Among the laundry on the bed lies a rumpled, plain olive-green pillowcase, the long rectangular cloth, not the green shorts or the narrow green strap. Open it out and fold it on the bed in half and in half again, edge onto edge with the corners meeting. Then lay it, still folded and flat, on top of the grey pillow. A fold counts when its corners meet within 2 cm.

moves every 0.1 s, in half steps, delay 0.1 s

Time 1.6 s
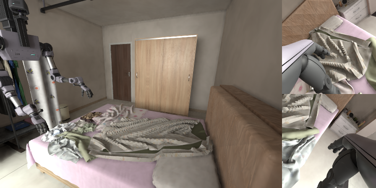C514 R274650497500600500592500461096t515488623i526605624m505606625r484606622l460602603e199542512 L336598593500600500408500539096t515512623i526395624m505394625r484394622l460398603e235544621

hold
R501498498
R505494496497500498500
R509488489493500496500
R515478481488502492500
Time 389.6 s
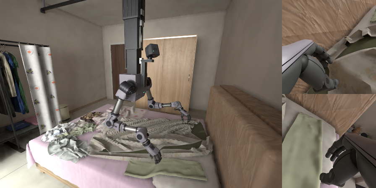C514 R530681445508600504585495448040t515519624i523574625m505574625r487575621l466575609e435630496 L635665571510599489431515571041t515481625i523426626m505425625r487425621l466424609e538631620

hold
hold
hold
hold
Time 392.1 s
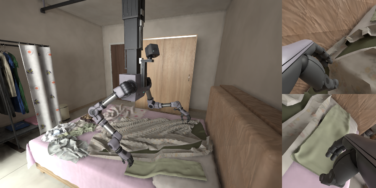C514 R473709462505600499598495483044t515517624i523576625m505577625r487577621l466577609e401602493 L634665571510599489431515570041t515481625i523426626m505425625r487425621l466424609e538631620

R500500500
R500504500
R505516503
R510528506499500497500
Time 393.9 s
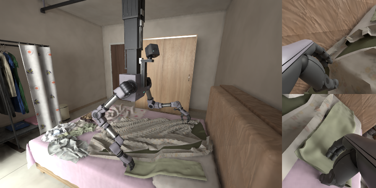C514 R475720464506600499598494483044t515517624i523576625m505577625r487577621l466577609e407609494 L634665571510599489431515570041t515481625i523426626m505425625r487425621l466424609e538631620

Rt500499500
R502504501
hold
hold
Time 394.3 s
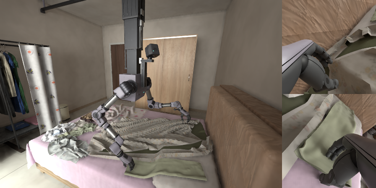C514 R475720463506600499598494483044t515518624i523576625m505577625r487577621l466577609e407610494 L634665571510599489431515570041t515481625i523426626m505425625r487425621l466424609e538631620

Rt499498500
R502504501499500502500
R502504501500500504500t499498501
R503502502501500506500
R502502501
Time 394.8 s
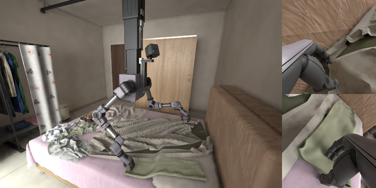C514 R475720464503600499598497483044t515517624i523576625m505576625r487577621l466577609e408610496 L634665572510599489431515570041t515481625i523426626m505425625r487425621l466424609e538631620

R500504500501500503500
hold
Ri500501501m500501501
R499504502
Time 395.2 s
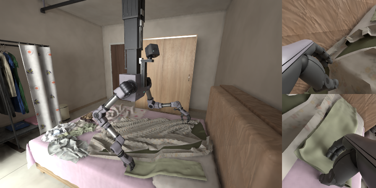C514 R475720463502600500598498483044t515517625i523576625m505576625r487577621l466577609e408611496 L634665572510599489431515570041t515481625i523426626m505425625r487425621l466424609e538631620

Rm500502501
R499504502500500500500i500502500
Rt500501499
hold
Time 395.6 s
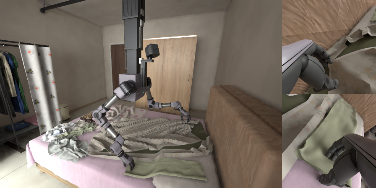C514 R475720463502600500598498483045t515516625i523576626m505576625r487577621l466577609e408610496 L634665571510599489431515570041t515481625i523426626m505425625r487425621l466424609e538631620

R502506501500500500500
R502506501501500498500
R499504502501500498500
hold
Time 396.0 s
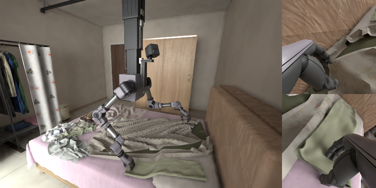C514 R475720463503600500598497483044t515517624i523576625m505576625r487577621l466577609e408610496 L634665571510599489431515570041t515481625i523426626m505425625r487425621l466424609e538631620

R503506502500500500500t500503500i500497500m500497500r500497500l501496500
R507506500i500498500m500499500r501494500l501494500
R510504499t501512499i500494499m500497499
R513504499t502524495i499489498m500494499
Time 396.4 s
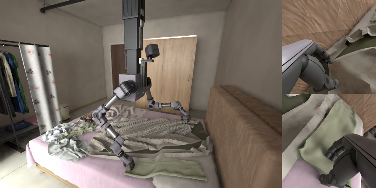C514 R476720463503600500598497483044t515516624i523575625m505575625r487574621l466573609e408611496 L634665571510599489431515570041t515481625i523426626m505425625r487425621l466424609e538631620

R513504499t502524495i499489498m500494499r500498500l500498500
R510502499t503527490i499484496m500491498r500496500l501496500
R507502500t502519493i499486497m500492499r501494500l501494500
R508504498i499489497m500492499r501494500l501494500
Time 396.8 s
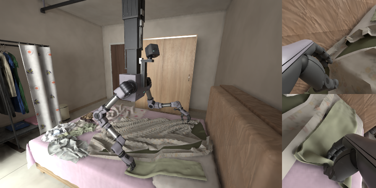C514 R478721463504600500598496483006t517544618i522562623m505567623r487569621l467570609e409612496 L634665571510599489431515570041t515481625i523426626m505425625r487425621l466424609e538631620

R511504498t501511496i499489497m500494499r501494500l501495500
R513504499t501513494i499488496m500494499r500495500l501495500
R513504499t502514494i499487496r500496500l501496500
Rt502515493i499487496m500495499r500496500l501497500
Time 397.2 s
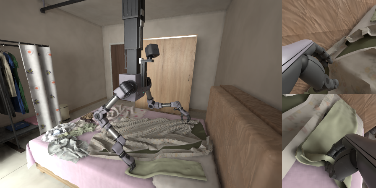C514 R479721463503600500598497483000t516546619i522559623m505559623r488562621l469562609e410613496 L634665571510599489431515570041t515481625i523426626m505425625r487425621l466424609e538631620

Rt503516493l501497500
Rt503517492i499487496m500495499r500497500
Rt503518492m500495499l500498500
Rt503519491i499486495m500494498r500498500l500498500
Ri499486495m500494498r500498500
Rt504520490i499485494r500498500l500498500
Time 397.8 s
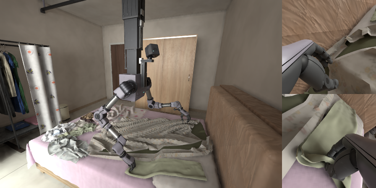C514 R480721463504600500598496483000t515545620i521557624m505557624r488556622l470557609e410613496 L634665571510599489431515570041t515481625i523426626m505425625r487425621l466424609e538631620

Rm500493498
Rt504521490i499485494r500499500
Rr500499500l500499500
R502500501r500499500
R502502501t504522489i499484494m500493497r500499500l500499500
Rr500499500l500499500
Ri499483493m500492497r500499500l500499500
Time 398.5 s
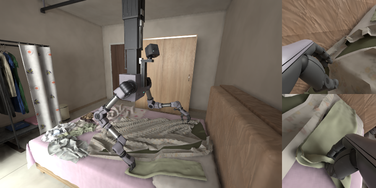C514 R480721463504600500598496483000t515545621i521558625m505557624r489554622l470555609e410613496 L634665571510599489431515570041t515481625i523426626m505425625r487425621l466424609e538631620

Rr500499500l500499500
Rt504523489r500499500
R500502500l500499500
Ri499482493r500499500
R503500499t504523488m500491496
R506492499r500499500l500499500
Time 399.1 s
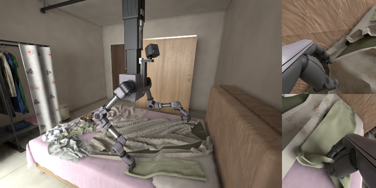C514 R480720463503600500598497483000t515545621i521558625m505557625r489552622l471553609e410613496 L634665571510599489431515570041t515481625i523426626m505425625r487425621l466424609e538631620

R508482498r500499500
R511468498499500502500i498481492r500499500
R513460499t504524487
R513458499
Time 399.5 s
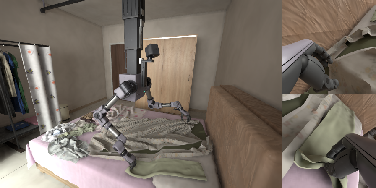C514 R482715462503600499598497483000t515545621i521557625m505556625r489551622l471552609e409612497 L634665571510599489431515570041t515481625i523426626m505425625r487425621l466424609e538631620

R513458499499500502500m500491496
R508472498
R503490499
R503498499m500490496
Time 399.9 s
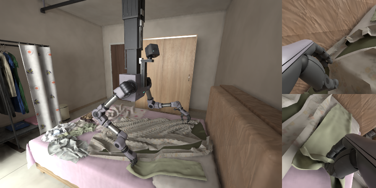C514 R484708462502600499599498483000t515545621i521557625m505556625r489551622l471552609e406609498 L634665571510599489431515570041t515481625i523426626m505425625r487425621l466424609e538631620

Rl500499500
Rr500499500
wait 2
R508488498
R524470496
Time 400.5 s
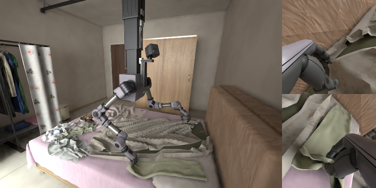C514 R484708462502600499598498483000t515545621i521557626m505556625r489550622l471551609e406609497 L634665571510599489431515570041t515481625i523426626m505425625r487425621l466424609e538631620

R539454494502500501500
R548446492
R551444490
R552444493
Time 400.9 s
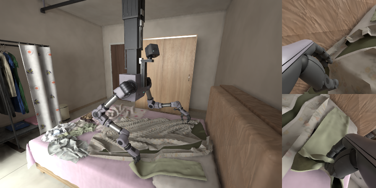C514 R492699461501600500598499483000t515545621i521557626m505556625r489550622l471551609e406609497 L634665571510599489431515570041t515481625i523426626m505425625r487425621l466424609e538631620

R555444492501500503500
R559448490
R567448488
R570454487
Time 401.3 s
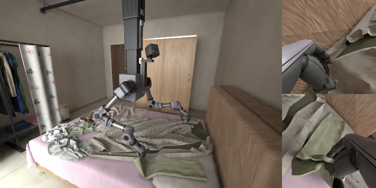C514 R503687459500600500598500483000t515545621i521557626m505556625r489550622l471551609e410613495 L634665572510599489431515570041t515481625i523426626m505425625r487425621l466424609e538631620

R571458488
R574460488
R577460487
R577462490
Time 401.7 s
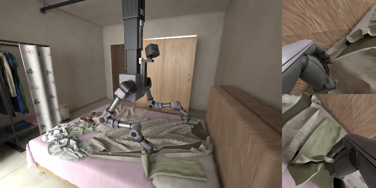C514 R519678456500600500598500483000t515545621i521557626m505556625r489550622l471551609e423623495 L634665572510599489431515570041t515481625i523426626m505425625r487425621l466424609e538631620

R577468490
R577474490
R579482488501500498500
R581488488499500497500
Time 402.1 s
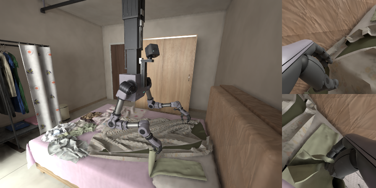C514 R537671454500600500599500483000t515545621i521557626m505556625r489550622l471551609e447634497 L634665572510599489431515570041t515481625i523426626m505425625r487425621l466424609e538631620

R579498488498500496500
R579504491499500494500
R579508491499500494500
R580508489
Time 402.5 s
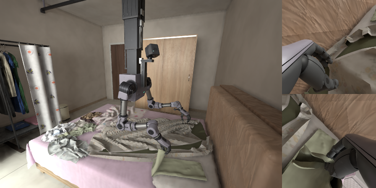C514 R555670451503600500598497483000t515545621i521557626m505556625r489550622l471551609e465637498 L634665572510599489431515570041t515481625i523426626m505425625r487425621l466424609e538631620

R579508491499500494500
R576508492
R575512490498498496500
R573514489499498494500
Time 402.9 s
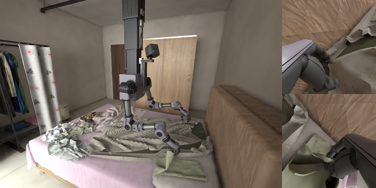C514 R572672449506600499598494483000t515545621i521557626m505556625r489550622l471551609e481637496 L634665572510599489431515570041t515481625i523426626m505425625r487425621l466424609e538631620

R570518490499500494500
R565522491
R556526493499500494500
R551528494
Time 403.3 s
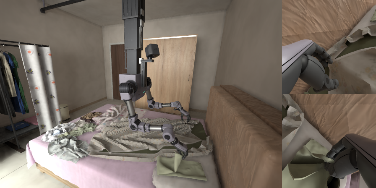C514 R585676447508600499598492484000t515545621i521557626m505556625r489550622l471551609e490635494 L634665571510599489431515570041t515481625i523426626m505425625r487425621l466424609e538631620

R546530494499500494500
R544530495499502494500
R542530493499502494500
R544532495
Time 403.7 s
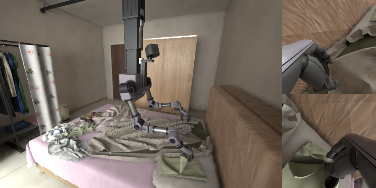C514 R596683446512599499598488484000t515545621i521557626m505556625r489550622l471551609e498633491 L634665571510599489431515570041t515481625i523426626m505425625r487425621l466424609e538631620

R541530495498500496500
R538526496498500496500
R525518497
R510508499499500497500
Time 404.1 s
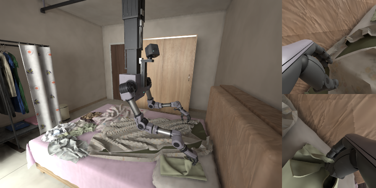C514 R605690445514599498598486484000t515545621i521557626m505556625r489550622l471551609e507629488 L634665571510599489431515570041t515481625i523426626m505425625r487425621l466424609e538631620

R500502500
hold
hold
hold
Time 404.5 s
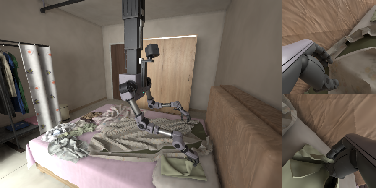C514 R606690445515599497597485484000t515545621i521557626m505556625r489550622l471551609e507629488 L634665571510599489431515570041t515481625i523426626m505425625r487425621l466424609e538631620

hold
hold
hold
hold
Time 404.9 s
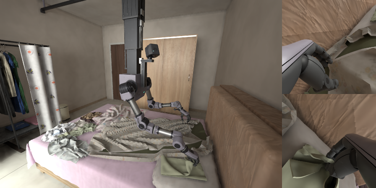C514 R606690445515599497597485484000t515545621i521557626m505556625r489550622l471551609e507629488 L634665571510599489431515570041t515481625i523426626m505425625r487425621l466424609e538631620

hold
hold
hold
hold
